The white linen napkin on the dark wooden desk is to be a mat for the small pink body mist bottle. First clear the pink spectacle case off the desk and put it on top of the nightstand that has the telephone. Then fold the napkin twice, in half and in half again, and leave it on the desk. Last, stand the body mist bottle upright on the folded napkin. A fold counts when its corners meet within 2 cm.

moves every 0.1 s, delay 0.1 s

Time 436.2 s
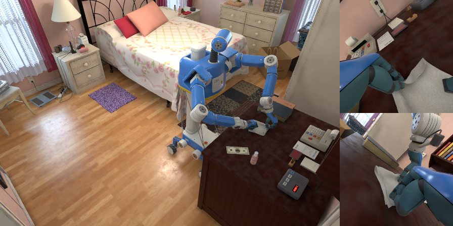C542 R659822563542590512586456526000t521544580i519540621m506544575e545754535 L689820564486599497424491565000t515464625i522451625m504450625e694723649

Ri499500500
Ri500501500 Lt501483494i498509496m500503498
Lt501494497i499498499m500495499
Lt500505499i500486501m500486500
Lt500511500i499483500m500485500
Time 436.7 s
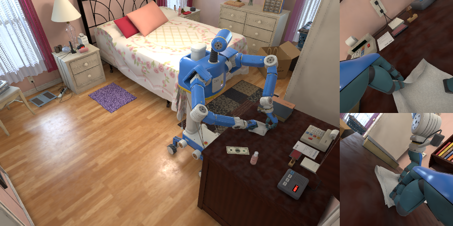C542 R658822563542590512586456526000t521544580i519540621m506544575e545754535 L689820564486599497424491565000t515463624i522449625m504446625e694723649

Ri500499500 L500499501t500513501i499483500m500486501
Lt500507501i499491500m500493501
Ri500499500 Lt500502500i500497500m500498500
Ri500499499 Li500501500m500501500
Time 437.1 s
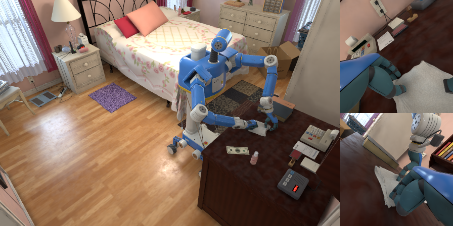C542 R659822563542590512586456526000t521544580i519540621m506544575e545754535 L689820564486599497424491565028t515474625i521431625m504431625e694723649

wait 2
Ri500499500
L500495501
L500488502500500501500
Ri500499499 L501480502
